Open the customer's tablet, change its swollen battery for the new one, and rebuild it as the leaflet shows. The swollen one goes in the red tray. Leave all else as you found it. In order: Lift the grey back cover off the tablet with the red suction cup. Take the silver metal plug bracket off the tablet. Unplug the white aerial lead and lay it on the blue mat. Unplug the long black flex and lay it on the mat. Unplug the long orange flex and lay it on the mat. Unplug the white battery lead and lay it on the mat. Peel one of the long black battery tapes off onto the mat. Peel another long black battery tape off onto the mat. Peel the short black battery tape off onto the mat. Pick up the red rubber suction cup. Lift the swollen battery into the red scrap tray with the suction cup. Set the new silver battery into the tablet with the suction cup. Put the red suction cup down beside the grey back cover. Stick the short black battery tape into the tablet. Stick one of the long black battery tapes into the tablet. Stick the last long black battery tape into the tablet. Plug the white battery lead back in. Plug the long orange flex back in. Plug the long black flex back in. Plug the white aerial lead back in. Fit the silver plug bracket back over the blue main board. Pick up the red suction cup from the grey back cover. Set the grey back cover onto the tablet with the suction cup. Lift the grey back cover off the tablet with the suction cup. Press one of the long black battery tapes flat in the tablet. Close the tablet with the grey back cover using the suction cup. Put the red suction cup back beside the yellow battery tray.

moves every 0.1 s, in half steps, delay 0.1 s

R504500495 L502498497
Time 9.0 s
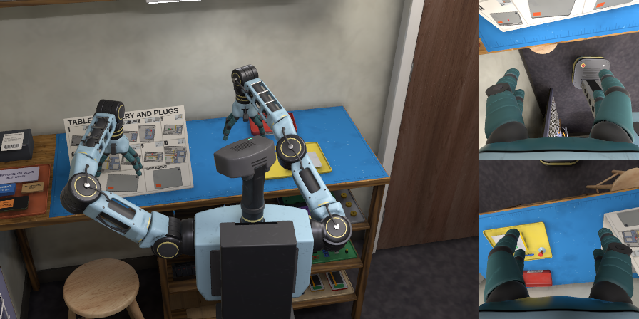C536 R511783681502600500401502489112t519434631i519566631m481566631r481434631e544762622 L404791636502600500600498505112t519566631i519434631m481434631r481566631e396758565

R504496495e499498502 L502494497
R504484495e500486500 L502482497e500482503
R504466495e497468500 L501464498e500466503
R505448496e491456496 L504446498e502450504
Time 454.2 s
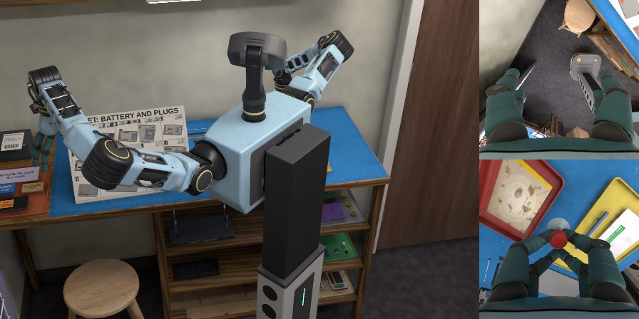C536 R542814758498600501567502425004t519490630i519510630m481504631r481494631e583714706 L384733575501600502564498577112t519566631i519434631m481434631r481566631e430700521

R512498471500542500500
R511498471500542500500
R511498471500540500500
R511496471498540500500
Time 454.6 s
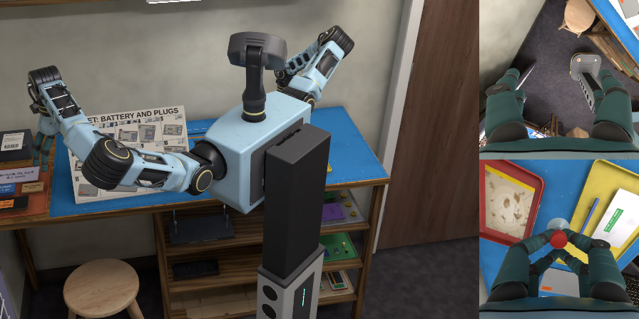C536 R545814754498600502547502412004t519490630i519510630m481504631r481494631e582710705 L384733575501600502564498577112t519566631i519434631m481434631r481566631e430700521

R511496471498540500500
R511496471500540500500
R511498471500540500500
R511498471500542500500
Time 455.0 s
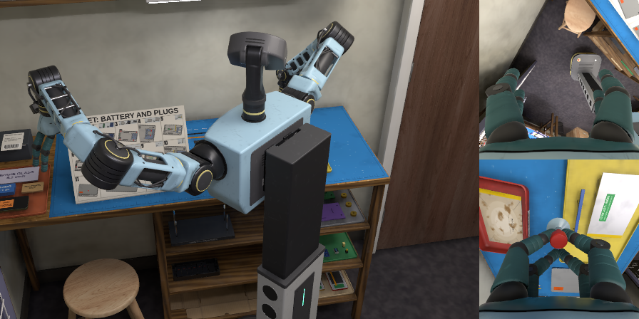C536 R547813750499600502525502403004t519490630i519510630m481504631r481494631e581705703 L384733575501600502564498577112t519566631i519434631m481434631r481566631e430700521

R511498471498542500500
R511498471498542498500
R511496471500540500500
R511496471500540500500
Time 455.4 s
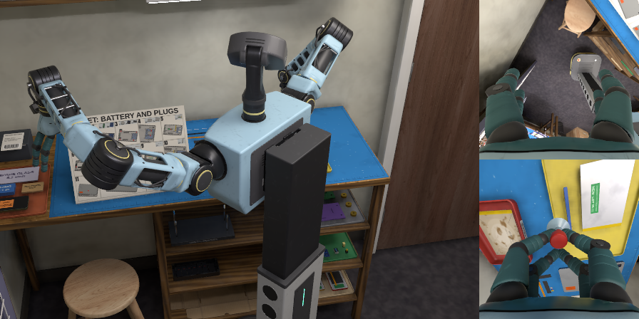C536 R550813745499600502502502400004t519490630i519510630m481504631r481494631e580701701 L384733575501600502564498577112t519566631i519434631m481434631r481566631e430700521

R512498471500540500500
R512500471500540500500
R513500475500540500500
R512502477498540500500
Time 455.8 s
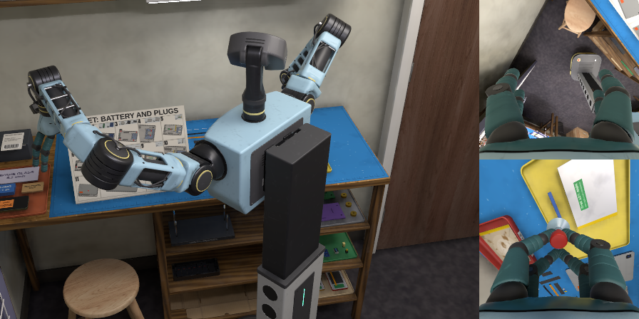C536 R552813741500600502479502402004t519490630i519510630m481504631r481494631e577697700 L384733575501600502564498577112t519566631i519434631m481434631r481566631e430700521

R512504479498540500500
R512506479498542500500
R514506481500542500500
R515508483500542500500
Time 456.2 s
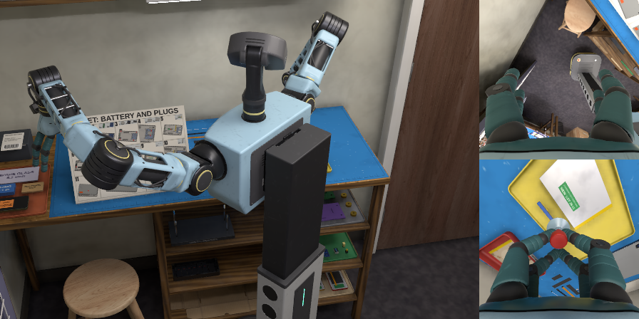C536 R555814737500600502456501410004t519490630i519510630m481504631r481494631e575695699 L384733575501600502564498577112t519566631i519434631m481434631r481566631e430700521

R513508483500540500500
R513506483500540500500
R514506481500540500500
R515506483500540500500
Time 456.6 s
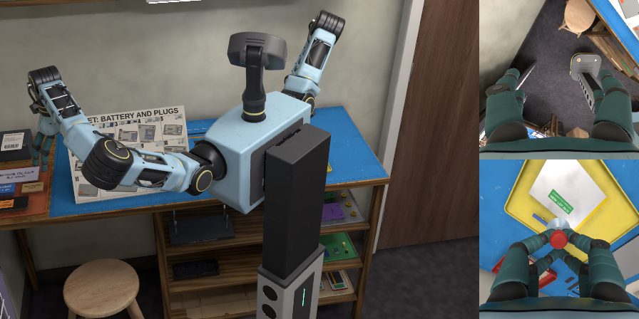C536 R557815734500600502437502422004t519490630i519510630m481504631r481494631e573694700 L384733575501600502564498577112t519566631i519434631m481434631r481566631e430700521

R515508483500540500500
R515508483500540500500
R513508483500542500500
R515506483500542498500
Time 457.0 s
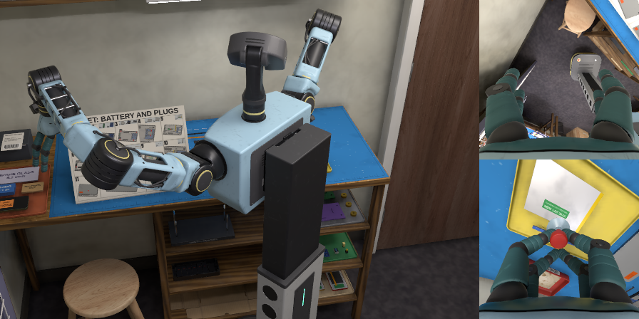C536 R560817731501600502421501439004t519490630i519510630m481504631r481494631e570693700 L384733575501600502564498577112t519566631i519434631m481434631r481566631e430700521

R515506483500542500500
R513506483500540500500
R513508483500538500500
R511506484500536500500
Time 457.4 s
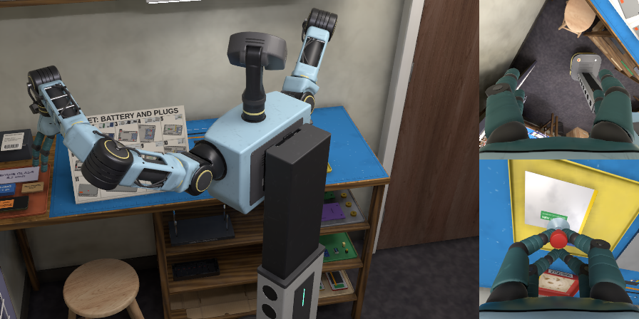C536 R562818728501600502409502459004t519490630i519510630m481504631r481494631e568692701 L384733575501600502564498577112t519566631i519434631m481434631r481566631e430700521

R511506485500530500500
R510504490500524500500
hold
hold
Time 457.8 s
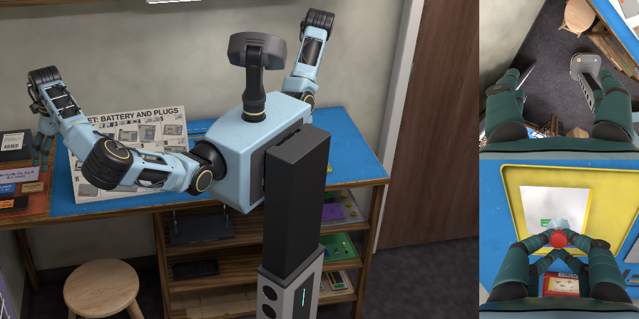C536 R564819725502600501404502474004t519490630i519510630m481504631r481494631e566692701 L384733575501600502564498577112t519566631i519434631m481434631r481566631e430700521

R502500498
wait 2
R503514495500502500500
R505530493
R506540491
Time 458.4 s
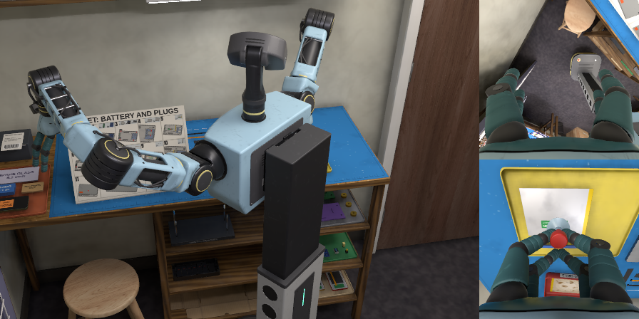C536 R564820725502600501403502475004t519490630i519510630m481504631r481494631e566694702 L384733575501600502564498577112t519566631i519434631m481434631r481566631e430700521

R508544490500502500500
R508544488
R510542488500502502500
R508530490
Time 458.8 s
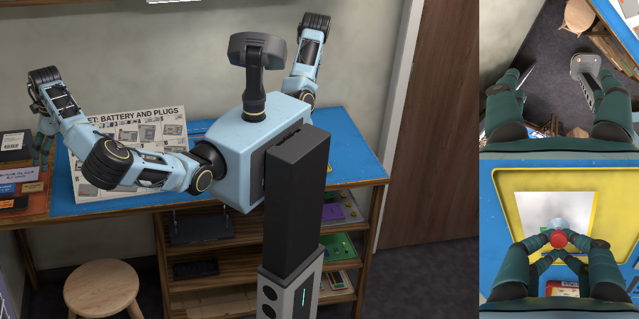C536 R565827723502600501403502476004t519490629i519510630m481504631r481494631e564699707 L384733575501600502564498577112t519566631i519434631m481434631r481566631e430700521

Rt500522488i499466477
hold
hold
hold
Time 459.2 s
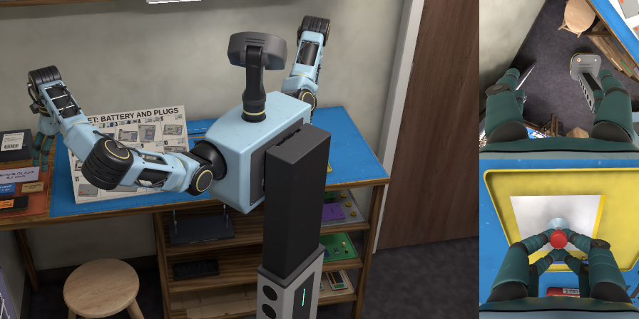C536 R566830723501600501403501476004t519490630i519510630m481504631r481494631e565701708 L384733575501600502564498577112t519566631i519434631m481434631r481566631e430700521

R500500498
hold
R500502498
R502504498
R502504500
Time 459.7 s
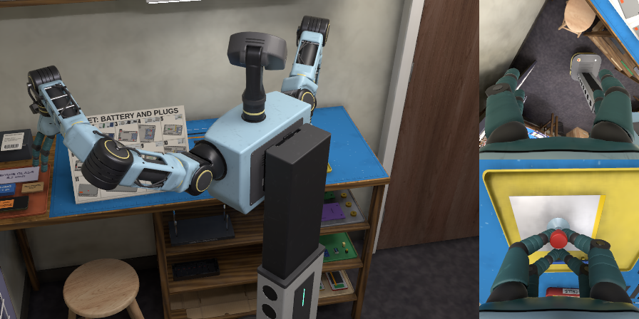C536 R566831723501600501403501476004t519490630i519510630m481504631r481494631e564701709 L384733575501600502564498577112t519566631i519434631m481434631r481566631e430700521

R502504500
R502504500
R500504498
R500504498
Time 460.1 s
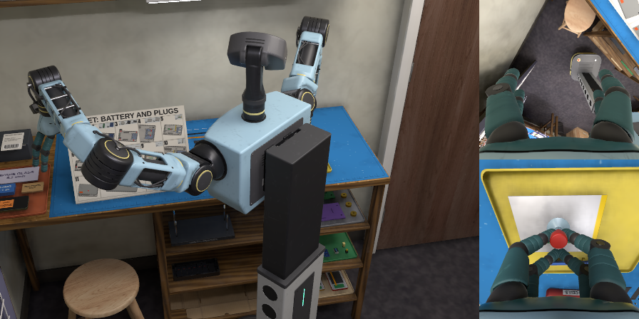C536 R566832723501600501403501476004t519490630i519510630m481504631r481494631e564702709 L384733575501600502564498577112t519566631i519434631m481434631r481566631e430700521

R500504500
R502506500
hold
R502506498
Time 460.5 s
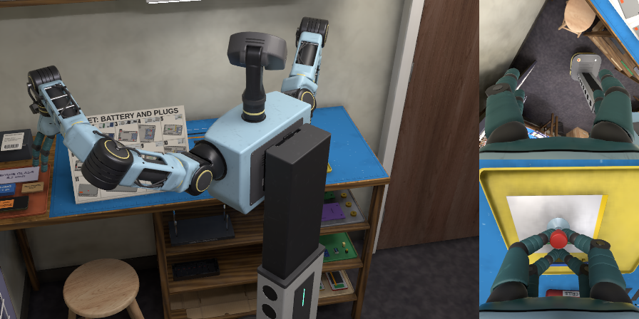C536 R566832723501600501403501476004t519490630i519510630m481504631r481494631e564703710 L384733575501600502564498577112t519566631i519434631m481434631r481566631e430700521

hold
R502504498
R502498500
hold
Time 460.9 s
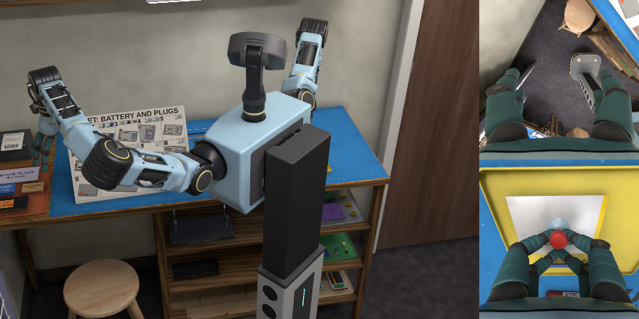C536 R566833723501600501403501476004t519490630i519510630m481504631r481494631e564703710 L384733575501600502564498577112t519566631i519434631m481434631r481566631e430700521

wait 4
R500500498
R500502498
R500504498
R502506498
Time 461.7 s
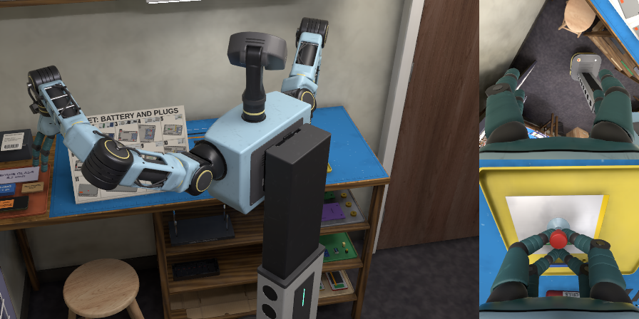C536 R566833723501600501403501476004t519490630i519510630m481504631r481494631e564703710 L384733575501600502564498577112t519566631i519434631m481434631r481566631e430700521

hold
hold
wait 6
R502496500
R502492500
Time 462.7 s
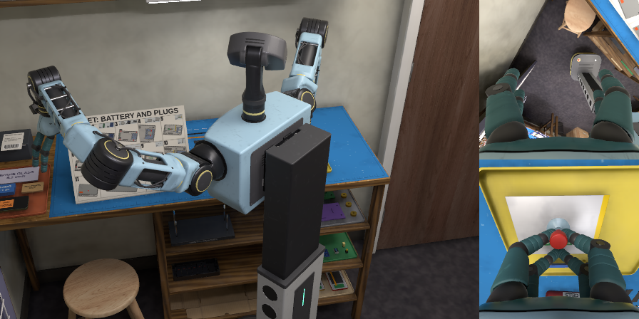C536 R566833723501600501403501476004t519490630i519510630m481504631r481494631e564703710 L384733575501600502564498577112t519566631i519434631m481434631r481566631e430700521

R502486498
R502482498
R500480498
R500480498
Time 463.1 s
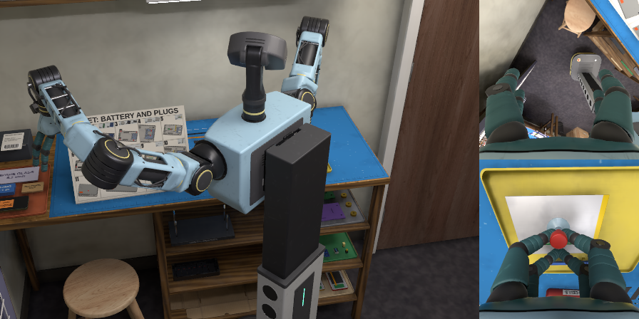C536 R566831723501600501403501476004t519490630i519510630m481504631r481494631e564701708 L384733575501600502564498577112t519566631i519434631m481434631r481566631e430700521

R502480498
R502480498
R502478498
R502478498
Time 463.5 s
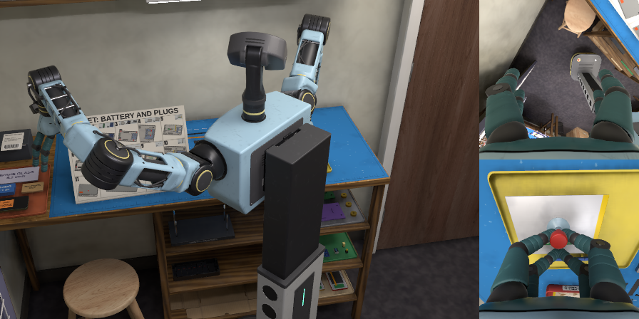C536 R566827723501600501403501476004t519490630i519510630m481504631r481494631e565698706 L384733575501600502564498577112t519566631i519434631m481434631r481566631e430700521

R502478498
R500480498
R500486500
hold
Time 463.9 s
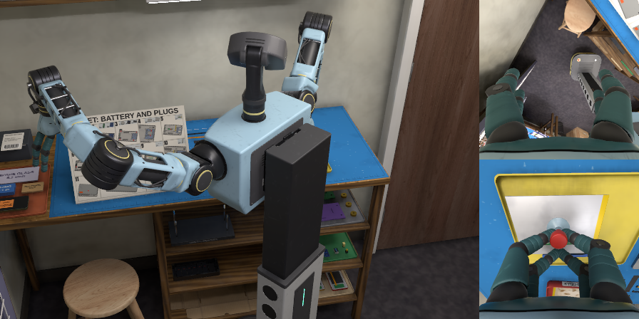C536 R565824723501600501403501476004t519490630i519510630m481504631r481494631e565696704 L384733575501600502564498577112t519566631i519434631m481434631r481566631e430700521

hold
hold
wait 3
R499494506500494498500
R495488515500486498500
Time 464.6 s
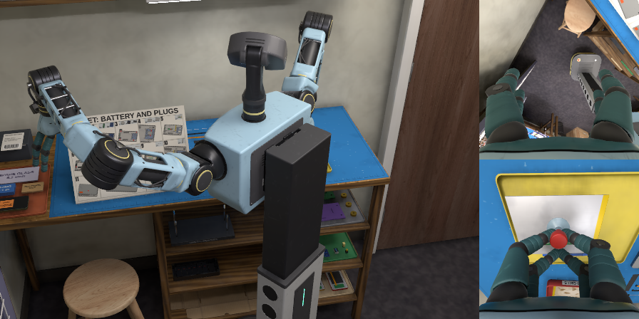C536 R565824723501600501403501476004t519490630i519510630m481504631r481494631e566696704 L384733575501600502564498577112t519566631i519434631m481434631r481566631e430700521

R493482524500476498500
R489478529500470500500
R488478531500466500500
R488478531500466500500
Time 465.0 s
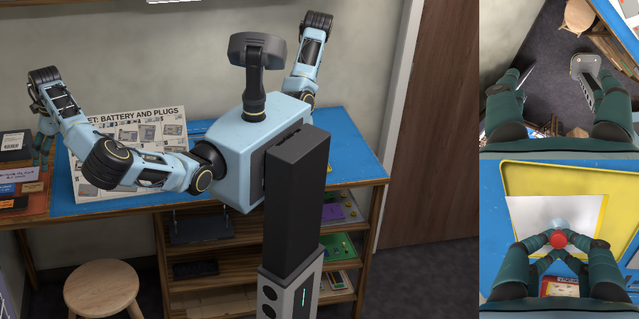C536 R564821727502600501407502463004t519490630i519510630m481504631r481494631e567694703 L384733575501600502564498577112t519566631i519434631m481434631r481566631e430700521

R489482529500464500500
R493486526500464500500
R495492524500464500500
R496494521500464500500
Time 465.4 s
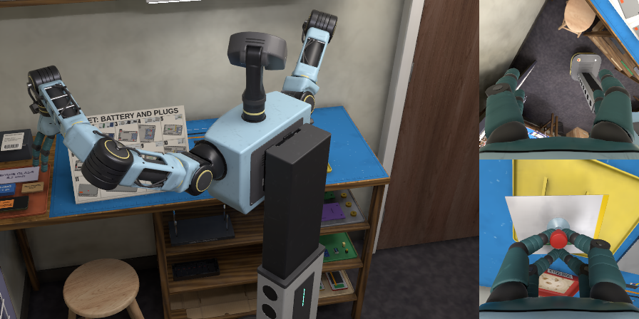C536 R562819733502600501418502443004t519490630i519510630m481504631r481494631e570695702 L384733575501600502564498577112t519566631i519434631m481434631r481566631e430700521

R496496519500464500500
R496496519500464500500
R496498519500464500500
R498498519500464500500
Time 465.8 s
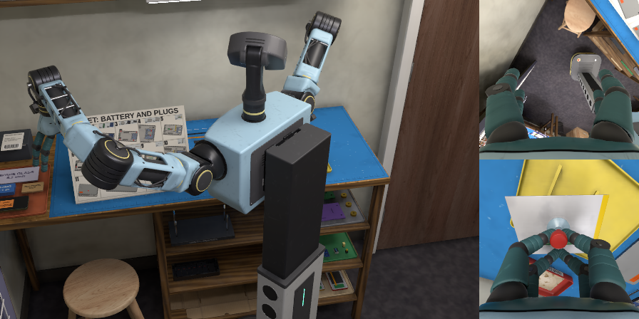C536 R561818737501600501429502429004t519490630i519510630m481504631r481494631e572697702 L384733575501600502564498577112t519566631i519434631m481434631r481566631e430700521

R498496519502464500500
R495496517502464500500
R495496517502464500500
R497496517500466500500
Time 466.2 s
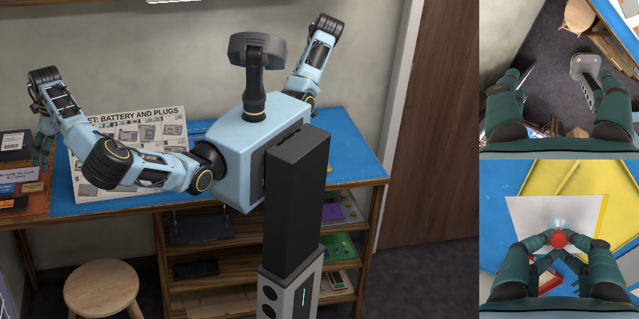C536 R559818741501600502448502415004t519490630i519510630m481504631r481494631e574698703 L384733575501600502564498577112t519566631i519434631m481434631r481566631e430700521

R498496519500466500500
R498496519500464500500
R496496519500464500500
R498498519500464500500
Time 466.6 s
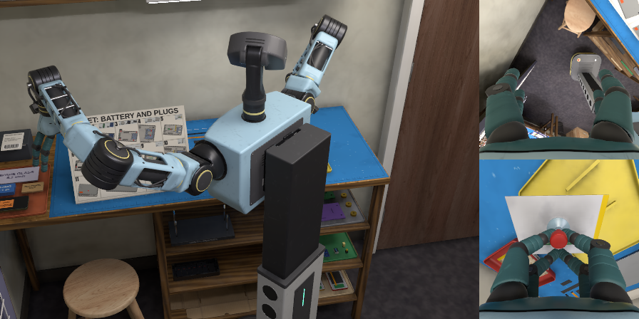C536 R558818745501600501464502407004t519490630i519510630m481504631r481494631e577701703 L384733575501600502564498577112t519566631i519434631m481434631r481566631e430700521

R498498519500464500500
R500498518502464500500
R502500518502464500500
R504502518500464500500
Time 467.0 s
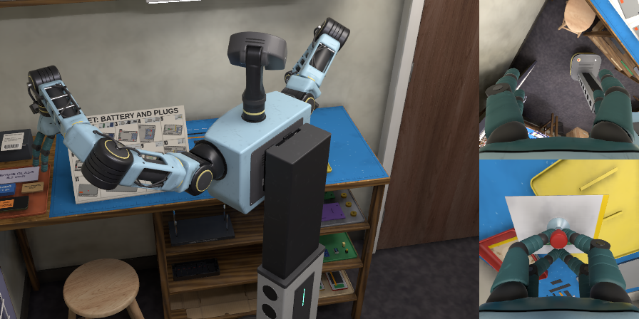C536 R557818748501600502484502401004t519490630i519510630m481504631r481494631e579704703 L384733575501600502564498577112t519566631i519434631m481434631r481566631e430700521

R506504517500464500500
R507504517500464500500
R507504517500464502500
R507506517500464500500
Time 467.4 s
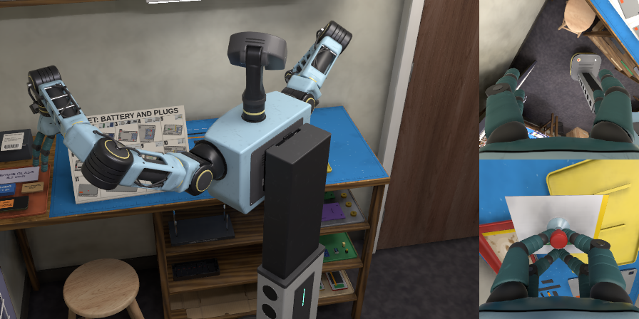C536 R557819752500600502504502400004t519490630i519510630m481504631r481494631e581707704 L384733575501600502564498577112t519566631i519434631m481434631r481566631e430700521

R508506519502466500500
R507506517502466500500
R507504517502464500500
R507504517500464500500i500466476
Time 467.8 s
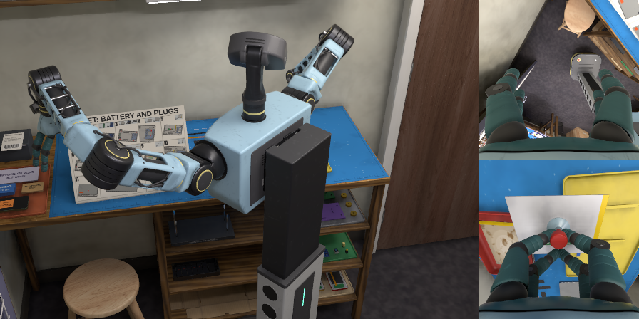C536 R557820755500600502524502403004t519490630i519510630m481504631r481494631e583710705 L384733575501600502564498577112t519566631i519434631m481434631r481566631e430700521

R507506517500464500500
R506506517500464500500
R506506517502464500500
R508504519502464500500
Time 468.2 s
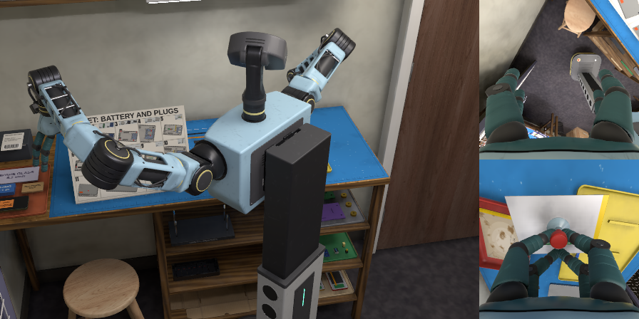C536 R558821758499600501546501411004t519490630i519510630m481504631r481494631e584714705 L384733575501600502564498577112t519566631i519434631m481434631r481566631e430700521

R508504519502464500500
R508504519500464500500
R507504517500464500500
R507504517500466500500
